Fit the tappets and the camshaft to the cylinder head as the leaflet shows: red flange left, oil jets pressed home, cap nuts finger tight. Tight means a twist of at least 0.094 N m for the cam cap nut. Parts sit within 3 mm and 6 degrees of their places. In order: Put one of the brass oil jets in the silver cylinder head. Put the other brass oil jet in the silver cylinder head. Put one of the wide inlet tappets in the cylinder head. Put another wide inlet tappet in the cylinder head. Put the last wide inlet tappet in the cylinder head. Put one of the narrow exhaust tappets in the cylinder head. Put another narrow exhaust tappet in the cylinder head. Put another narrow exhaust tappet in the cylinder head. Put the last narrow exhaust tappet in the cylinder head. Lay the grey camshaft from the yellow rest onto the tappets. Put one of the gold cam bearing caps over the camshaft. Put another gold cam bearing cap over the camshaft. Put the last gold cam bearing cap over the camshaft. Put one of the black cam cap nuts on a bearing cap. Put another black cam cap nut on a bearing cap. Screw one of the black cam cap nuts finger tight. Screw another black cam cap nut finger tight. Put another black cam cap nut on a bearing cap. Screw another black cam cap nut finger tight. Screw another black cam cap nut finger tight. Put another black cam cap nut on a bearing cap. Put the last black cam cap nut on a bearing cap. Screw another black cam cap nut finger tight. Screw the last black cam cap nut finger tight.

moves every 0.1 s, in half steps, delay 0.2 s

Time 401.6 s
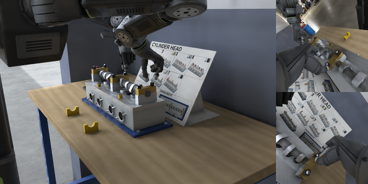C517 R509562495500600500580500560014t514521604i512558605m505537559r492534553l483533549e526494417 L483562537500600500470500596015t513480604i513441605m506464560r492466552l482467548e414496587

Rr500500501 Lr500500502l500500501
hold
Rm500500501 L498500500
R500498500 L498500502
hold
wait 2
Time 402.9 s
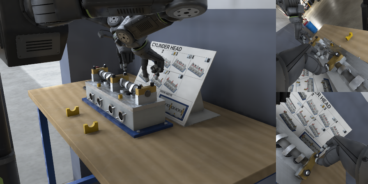C517 R509562495500600500580500560015t513520604i513558605m505537562r492534555l482533550e526494417 L481560536500600500461499592015t513480604i513441605m505464562r492466555l482468550e410494588

L470502479500458500500
L472504479498460500500
L474508482498466500500
L479510486498474500500
L487508491498484500500
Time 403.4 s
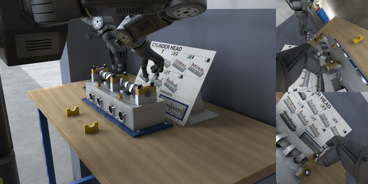C517 R509562495500600500580500560015t513520604i513558605m505537562r492534555l482533550e526493417 L474560532500600501433500574015t513480604i513441605m505464562r492466555l482468550e403489589

L492504495500492500500
hold
L498500498
hold
hold
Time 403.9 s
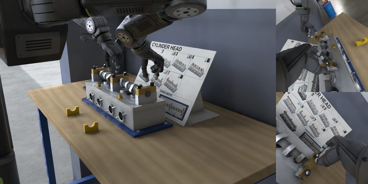C517 R509562495500600500580500560015t513520604i513558605m505537562r492534555l482533550e526493417 L472562530500600500424500565015t513480604i513441605m505464562r492466555l482468550e400490589

L498506498
L498516498e510500499
L498520498
L498520498
hold
L498506498
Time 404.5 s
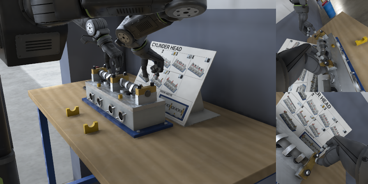C517 R509562495500600500580500560015t513520604i513558605m505537562r492534555l482533550e526494417 L472564530500600500424500566015t513480604i513441605m505464562r492466555l482468550e402491589

hold
Lt500498500i500503500
Lt500496500i500505500
Li500505500
Lt500496500i500505500
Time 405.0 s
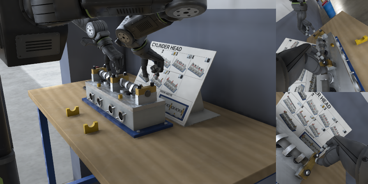C517 R509562495500600500580500560015t513520604i513558605m505537562r492534555l482533550e526494417 L472566530500600500424500565015t513480604i513442605m505464562r492466555l482468550e402491589

Li500505500
Lt500497500i501505500
Lt500497500i501506500
Lt500497500i500501499
Lt500496500i500500499
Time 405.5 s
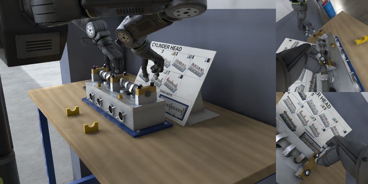C517 R509562495500600500580500560015t513520604i513558605m505537562r492534555l482533550e526494417 L472566530500600500424500565006t513475604i513449606m505464562r492466555l482468550e402491589

Lt500498500
Lt500491497i502513496m500500499r500500499
Lt502482492i504524490m500500498r500500497l500499498
Lt503474487i506531484m500500497l501500498
Lt503475488m500500497l501500498
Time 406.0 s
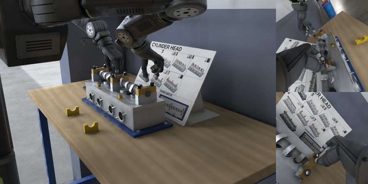C517 R509562495500600500580500560015t513520604i513558605m505537562r492534555l482533550e526494417 L472566530500600500424500565002t513471604i513449605m505464562r492466555l482468550e402491589

Li506528485m500500497r500500498l501500498
Lm500500497r500500498l500500498
L498498500500502500500i506528485r500500498l500500498
L498498500500510500500m500500497r500500498l500500498
L498498500500520500500e504500500
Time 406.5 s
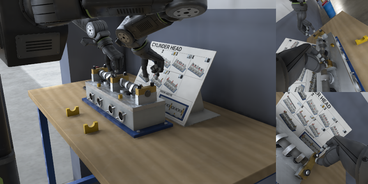C517 R509562495500600500580500560015t513520604i513558605m505537562r492534555l482533550e526494417 L472566530500600500424500565001t513471604i513451605m505464557r492466552l483467546e402492589

L498498500500526500500m500500498r500500498l500499499e504508500
L498498498500528500500
L496498498500528500500m500499498r500499498l500499499
L496498498500528500500
L496498498500530500500
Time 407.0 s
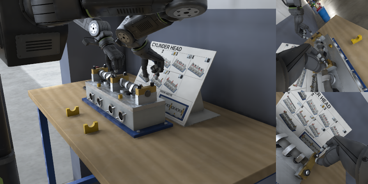C517 R509562495500600500580500560015t513520604i513558605m505537562r492534555l482533550e526494417 L472566530500600500435500576001t515471604i513451605m505463554r492466549l482466544e403492589

L496498498500530500500
L496498498500530500500t499475488r499499499l500499499
L496498498500528500500
L496498498500528500500
L496500498500528500500
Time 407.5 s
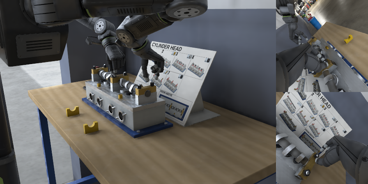C517 R509562495500600500580500560015t513520604i513558605m505537562r492534555l482533550e526494417 L472566530500600500453500588001t517470604i513451605m505462553r492465547l482466543e405494589

L496498498500530500500t496476488i506529484
L494498497500528500500
L494498497500520500500
Lt493476488
hold
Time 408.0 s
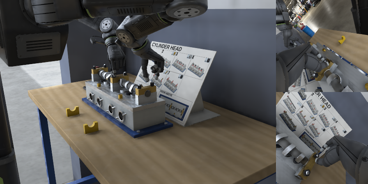C517 R509562495500600500580500560015t513520604i513558605m505537562r492534555l482533550e526494417 L473566530501600499474501596000t519470603i513451605m505462553r491464547l482465542e408497588

hold
Lt491476489
L494498497502498502500t496482493i504523489
L494498497502486502500t497494498i501508497
L492498497500474500500t500501500i500499500e488490503
L492498497500476500500i500499500e490488501
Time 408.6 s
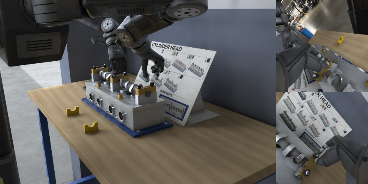C517 R509562495500600500580500560015t513520604i513558605m505537562r492534555l482533550e526494417 L473566530500600500476500597001t520470604i513451605m505462553r491464547l482465542e409497588

L494496497
L498484498t500500499i500501500
L500472500t500504500i500498500
L500474500t497509501i500492499m500501504r500500503l500501503
Lt495508501r500501503
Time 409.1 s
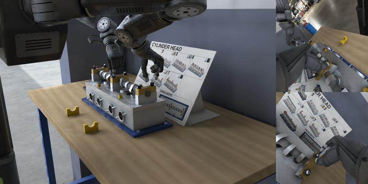C517 R509562495500600500580500560015t513520604i513558605m505537562r492534555l482533550e526493417 L472564530500600500465500594003t520471603i513448606m505462553r491464547l482465542e407495588

Lt495505501i500495500m500501507r500502506l500502505
Lt496502500m500500505r500500503l500501502
L498498498m500500505r500500503l500500501
R500494498 L498494498m500500502l501500501
R500476496e498476496 L498478502500498500500t499501500m500500502r500500502
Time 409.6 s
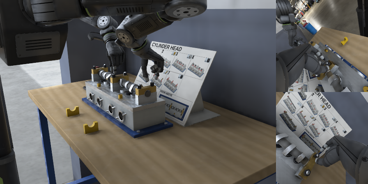C517 R509562495500600500580500560015t513520604i513558605m505537562r492534555l482533550e526493417 L472562530500600500465500594015t514480604i513440606m505464560r491466552l481467547e406493588

R501452492t500497500i500503500e495448493 L495462510500494500500t499503500i499498499
R508430481t500492500i500509500e491440467 L490454527500482500500t500509500i500492499r500500501l500500501
R517416467t500492500e485444440 L482454547502472500500t500508500i500492500l500500501
R524416458t500494500e478454428 L477458560502464500500r500501501l500500502
R524424454 L474462566500460500500
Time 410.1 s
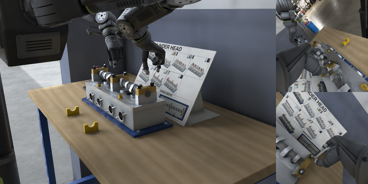C517 R511553493500600500580500560022t513515604i513564606m505537562r492534555l482533550e525486415 L471555534500600500458500591023t513485604i513436605m505464562r491466554l482467548e402491589

R521450462 L470468566500458500500
R517476471 L468470565500458500500
R509494485 L466470563500458500500
R503498492 L462470561500458500500
L457472558502458502500
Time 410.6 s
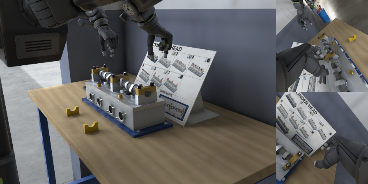C517 R516541484500600500580500560028t513511604i512567605m505537562r492534555l482533550e520480400 L465547549501600500432501573028t513489604i513432605m505464562r491466555l482467550e383491589

L453474554502458502500
L449476550500458500500
L446478545500458500500
L437482537500458500500
L431490530502462502500
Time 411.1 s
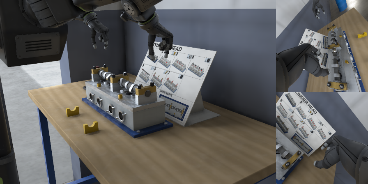C517 R516541484500600500580500560028t513511604i512567605m505537562r492534555l482533550e520480399 L455541562501600500411501546028t513489604i513432605m505464562r491466555l482467550e363495584

L438502517502470502500e436536456
L451514506500478502500e453530464
L472514500500488500500e472522475
hold
hold
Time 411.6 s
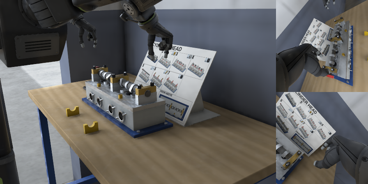C517 R516541484500600500580500560028t513511604i512567605m505537562r492534555l482533550e520480399 L442541567500600500403500523028t513489604i513432605m505464562r491466555l482467550e346502574

hold
hold
hold
hold
hold
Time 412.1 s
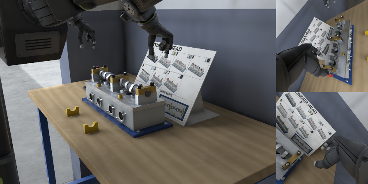C517 R516541484500600500580500560028t513511604i512567605m505537562r492534555l482533550e520480399 L441542567500600500402500522028t513489604i513432605m505464562r491466555l482467550e345504572

hold
hold
hold
hold
hold
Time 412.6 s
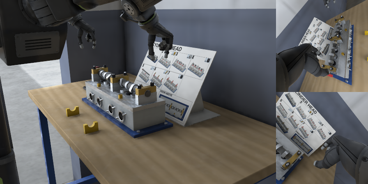C517 R516541484500600500580500560028t513511604i512567605m505537562r492534555l482533550e520480399 L441542567500600500402500522028t513489604i513432605m505464562r491466555l482467550e345504572

done
